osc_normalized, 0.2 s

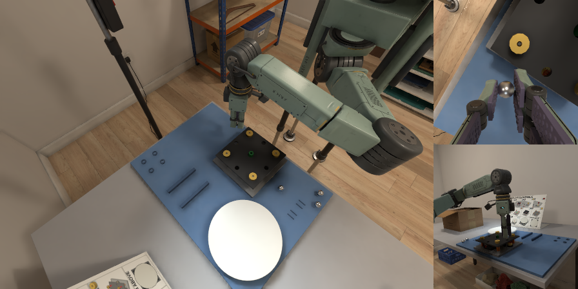R 554 -136 115, 0 -1 -100, 84 54 0, 18. Base. Camera 894 138 666, -34 -40 -85, -71 70 -4

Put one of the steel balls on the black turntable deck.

[0.165, 0.132, -0.040, 0.008, 0.001, 0.175, 0.82, 0.000, 0.000, 0.000]
